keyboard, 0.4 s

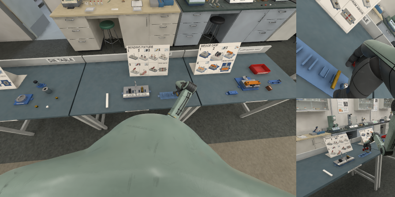R 281 771 519, 14 99 1, -9 0 100, 47, tips 19 11 148, 19 101 150, 8 53 90, -13 48 80. Camera 834, 0 87 50, 100 0 0

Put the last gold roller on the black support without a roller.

> f32 w1 x12 thumb 0 6 0 index 1 -8 0
